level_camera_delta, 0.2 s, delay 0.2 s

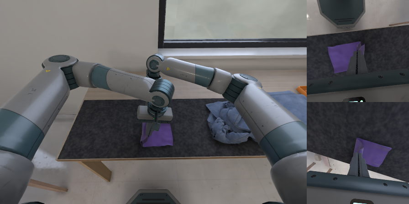R -29 537 390, -16 93 -32, 98 19 7, 2. L -21 538 281, -18 98 0, -98 -18 -6, 2. Base. Head 0 49. Camera 657, 0 76 66, 100 0 0

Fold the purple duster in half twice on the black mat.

R549520503499500507498 L548520502500501508499 B500500500
